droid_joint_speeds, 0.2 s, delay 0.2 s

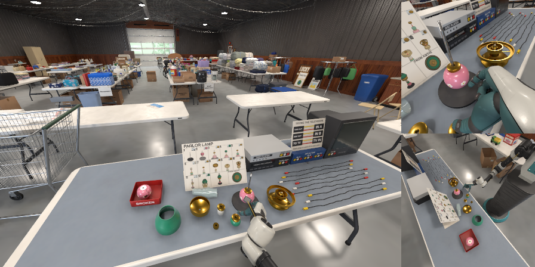R joints -12 25 97 -24 -47 121, 442 -444 846, 69 10 -72, 16 -99 1, 48, tips 15 4 124, 15 90 125, 6 44 74, -10 41 64, -22 39 59. Torso joints 399. Base. Camera 79 -41 1530, 81 -35 -47, -40 -92 0

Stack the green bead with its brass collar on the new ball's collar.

[-0.02, -0.22, -0.07, -0.34, -0.03, 0.24, 0.49, 0.000, 0.000, 0.000, 0.000, 0.000, 0.000, 0.000, 0.000, 0.000, 0.000, 0.000, 0.000, 0.000, 0.000, 0.000, 0.000, 0.000, 0.000, 0.00]
